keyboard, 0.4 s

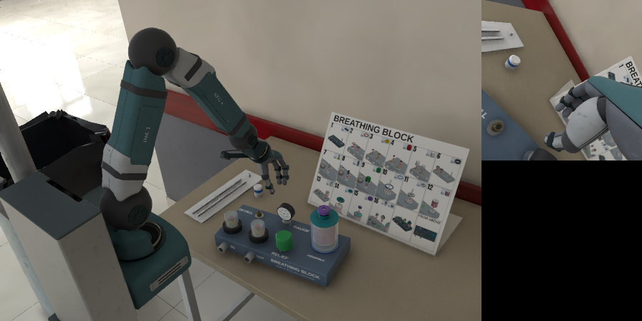R 6 843 1152, 13 98 -18, 53 9 85, 39, tips 15 20 124, 21 74 125, 4 74 125. Base. Camera 996, -6 54 84, 99 12 0

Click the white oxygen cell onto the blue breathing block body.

> a21 f11 w60 i2 q2 j2 z4 thumb 0 -2 0 index 0 2 0 middle 0 1 0
